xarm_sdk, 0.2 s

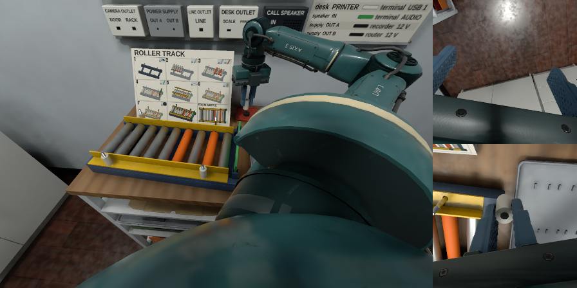R 277 -554 153, 0 0 -100, -69 -72 0, 18. L 433 340 257, 0 0 -100, 0 100 0, 110. Base. Head -56 45. Camera 75 -67 454, 40 -58 -71, -83 -56 0
right.set_servo_cartesian([277.0, -553.8, 153.3, 179.9, -0.1, -43.8])
right.set_gripper_position(139)
left.set_servo_cartesian([433.2, 340.5, 257.3, -179.9, 0.1, 179.9])
left.set_gripper_position(850)
base.move(0.0, 0.0, 0.0)
head.move(-55.6, 45.0)

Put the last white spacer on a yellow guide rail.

right.set_servo_cartesian([317.7, -509.2, 157.9, 179.9, -0.1, -53.8])
right.set_gripper_position(68)
left.set_servo_cartesian([432.9, 340.3, 256.7, -179.9, 0.1, 179.9])
head.move(-55.4, 45.0)
